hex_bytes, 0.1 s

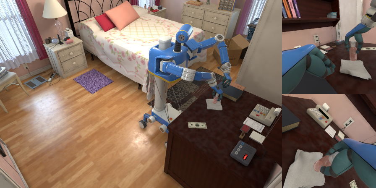R 679 1185 1293, 0 100 0, 69 0 -73, 30, tips 15 22 124, 21 67 126, 4 67 125. L 789 1169 1444, -46 76 -45, -40 27 88, 0, tips 13 -40 123, 22 -47 125, 4 -49 125. Base. Camera 2121, -1 66 76, 100 2 0

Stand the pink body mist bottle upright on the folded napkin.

809802854800800800D66800800800800800800800800800800800800800800800FFF800800800800800800800800800800800800
